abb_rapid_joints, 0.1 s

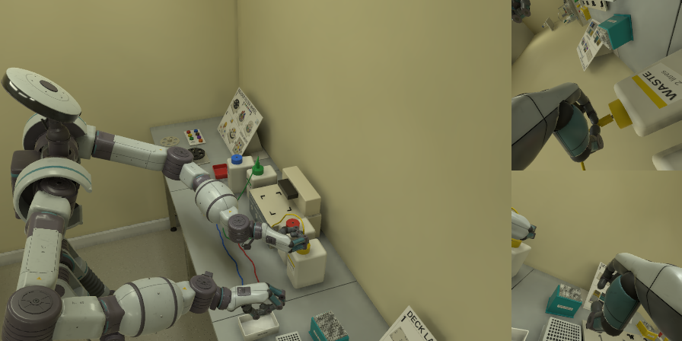R joints 78 99 -89 115 -3 -30 99, 599 -636 237, 52 -13 -84, 81 -22 54, 16, tips 24 32 133, 26 84 135, 9 54 93. L joints 79 -4 -90 70 -24 -49 12, 839 -350 240, 98 17 -8, -18 98 -5, 0, tips 24 -46 133, 28 -66 135, 9 -54 90. Torso joints 549. Base. Camera 250 -1488 1394, 27 78 -56, 95 -33 0
T_ROB_R: MoveAbsJ [77.9,99.2,-89.1,115.3,-3.1,-29.9,98.9], vmax, fine, tool0;
T_ROB_R: g_MoveTo 16.1;
T_ROB_R: Set_thumb [24.2,32.5,133.5];
T_ROB_R: Set_index [25.7,83.6,135.3];
T_ROB_R: Set_middle [8.7,54.4,93.0];
T_ROB_L: MoveAbsJ [79.3,-4.1,-90.4,70.2,-24.1,-48.7,11.7], vmax, fine, tool0;
T_ROB_L: g_MoveTo 0.0;
T_ROB_L: Set_thumb [23.8,-45.6,133.0];
T_ROB_L: Set_index [28.1,-65.7,135.4];
T_ROB_L: Set_middle [8.8,-54.0,89.9];
Set_torso [549.1];
Set_base [0.0,0.0,0.0];

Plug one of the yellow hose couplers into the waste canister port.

T_ROB_R: MoveAbsJ [77.9,99.1,-89.1,115.2,-3.0,-29.8,98.8], vmax, fine, tool0;
T_ROB_R: g_MoveTo 16.4;
T_ROB_R: Set_thumb [24.1,32.3,133.6];
T_ROB_R: Set_index [25.7,84.1,135.0];
T_ROB_R: Set_middle [8.7,54.4,92.8];
T_ROB_L: MoveAbsJ [79.0,-4.2,-90.5,70.0,-24.5,-48.7,11.8], vmax, fine, tool0;
T_ROB_L: g_MoveTo 0.2;
T_ROB_L: Set_thumb [26.8,-63.0,123.0];
T_ROB_L: Set_index [31.5,-48.7,124.4];
T_ROB_L: Set_middle [8.8,-54.0,86.1];
